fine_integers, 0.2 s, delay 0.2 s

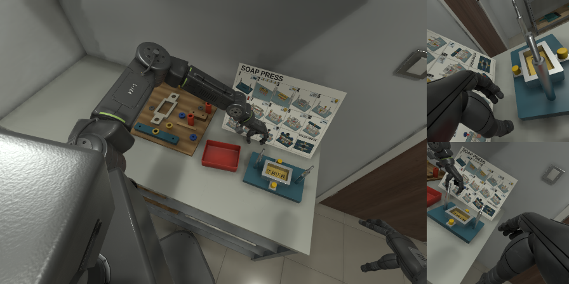R 542 -188 251, -10 26 -96, 72 68 12, 81, tips 13 -10 103, 18 89 104, 3 90 105, -11 90 102, -24 88 86. L 568 239 94, -6 -12 -99, -89 45 0, 36, tips 12 -15 105, 20 -64 106, 6 -64 106, -8 -34 55, -18 -33 50. Base. Camera 187 -57 753, 29 47 -83, 88 -47 4
54209,-18792,25078,-11349,-27034,-3096,8060,1259,-1035,10330,1773,8902,10426,334,8951,10525,-1052,8993,10217,-2365,8786,8575,56795,23925,9414,15814,-25807,1132,3621,1228,-1534,10474,1979,-6411,10580,556,-6420,10584,-809,-3361,5549,-1783,-3314,4996,0,0,0

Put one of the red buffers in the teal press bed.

54216,-18785,25058,-11352,-27034,-3086,8060,1253,-1026,10332,1776,8898,10428,330,8947,10526,-1056,8989,10218,-2367,8783,8577,50071,34549,9218,17801,-23015,2494,4193,1235,-1232,10470,1977,-6684,10572,553,-6696,10578,-812,-3353,5550,-1742,-3324,4929,10,-17,1
